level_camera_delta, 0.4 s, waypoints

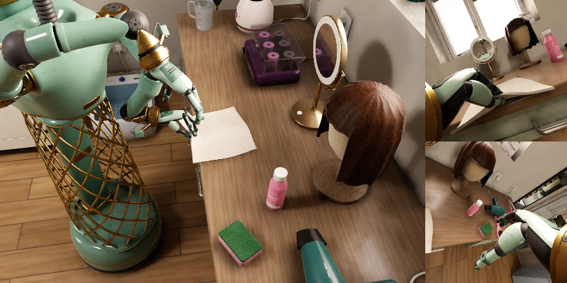R -71 571 615, 0 100 0, 80 0 -60, 81, tips 13 -10 103, 18 89 104, 3 90 105. L -67 840 790, 66 70 -28, -75 59 -29, 0, tips 12 -30 105, 16 -42 105, 4 -42 106. Camera 866, -1 74 67, 100 1 0

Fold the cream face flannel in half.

R501500501500500500500 L521483507488493528500t502481493i501512495m501505497
